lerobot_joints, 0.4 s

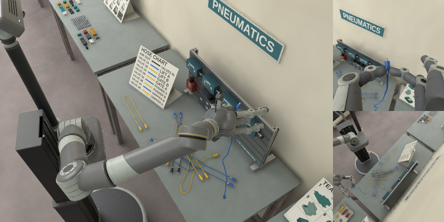R joints 89 63 106 82 -40 58 19, 691 -226 700, 78 51 -36, 60 -77 22, 6, tips 0 -18 159, 30 94 177, 0 11 161, -30 94 177. Torso joints 954. Base. Camera 299 -835 1515, 14 63 -76, 97 -24 -2
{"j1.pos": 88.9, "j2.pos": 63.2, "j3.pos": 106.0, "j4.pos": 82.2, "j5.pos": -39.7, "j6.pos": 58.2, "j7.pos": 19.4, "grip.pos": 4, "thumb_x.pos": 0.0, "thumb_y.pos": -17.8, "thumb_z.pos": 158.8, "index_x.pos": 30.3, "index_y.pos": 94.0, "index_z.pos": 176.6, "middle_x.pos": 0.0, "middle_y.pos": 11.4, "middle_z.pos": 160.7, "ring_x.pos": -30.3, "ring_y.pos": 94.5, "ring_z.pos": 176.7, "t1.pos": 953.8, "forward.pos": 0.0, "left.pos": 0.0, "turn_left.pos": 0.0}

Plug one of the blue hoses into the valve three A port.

{"j1.pos": 88.9, "j2.pos": 63.2, "j3.pos": 106.0, "j4.pos": 82.2, "j5.pos": -39.7, "j6.pos": 58.2, "j7.pos": 19.4, "grip.pos": 0, "thumb_x.pos": 0.0, "thumb_y.pos": -5.4, "thumb_z.pos": 150.6, "index_x.pos": 30.3, "index_y.pos": 93.6, "index_z.pos": 176.2, "middle_x.pos": 0.0, "middle_y.pos": -4.7, "middle_z.pos": 150.9, "ring_x.pos": -30.3, "ring_y.pos": 94.4, "ring_z.pos": 176.8, "t1.pos": 953.8, "forward.pos": 0.0, "left.pos": 0.0, "turn_left.pos": 0.0}
